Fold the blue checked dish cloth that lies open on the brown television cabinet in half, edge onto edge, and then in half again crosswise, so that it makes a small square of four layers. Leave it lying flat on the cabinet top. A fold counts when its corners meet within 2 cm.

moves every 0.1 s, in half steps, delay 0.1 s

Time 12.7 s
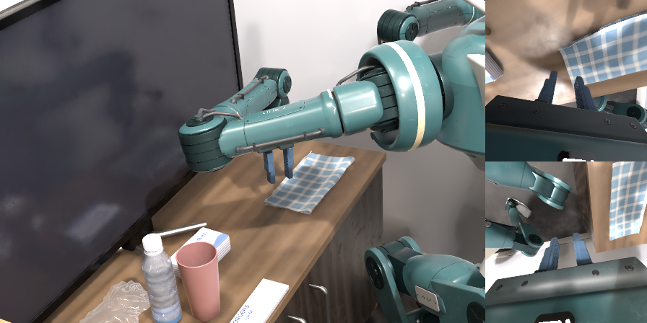C532 R558692576499600501413498549026e619647621 L497721584499600490588505547032e467659522

L506516495506466500500
L506522495507464502500
L504522496507464502500
L506522495506466500500
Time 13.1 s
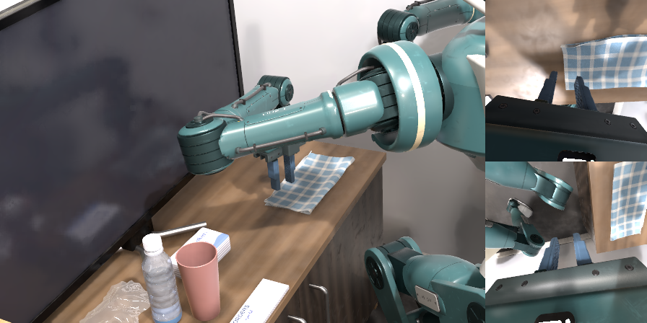C532 R558692576499600500413499549026e619646621 L498725583500600495573503569032e467659519

L504520496506466500500
L504518496506468500500
L503514497504476502500
L503510497503486500500
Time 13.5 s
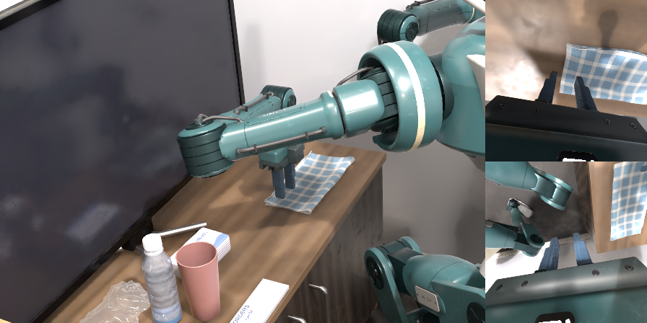C532 R558692576499600500413499549026e619646621 L499729582500600499554501584032e467659517

L501504499503494500500
hold
hold
L500504500
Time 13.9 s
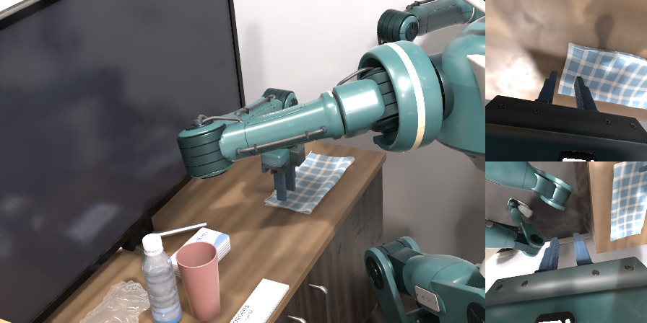C532 R558692576499600500413499549026e619646621 L499730582500600500550500587032e467659516

L501518501
L501532501
L500536503499498501500
L500532503
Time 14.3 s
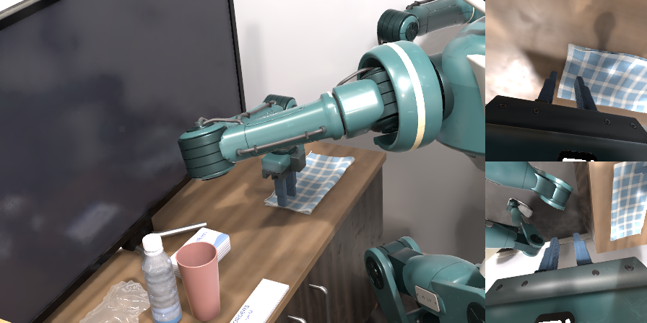C532 R558692576499600500413499549026e619646621 L499735582500600500550500587032e467660517

L501524501500500500500
L501516501
L500510500
L499510499
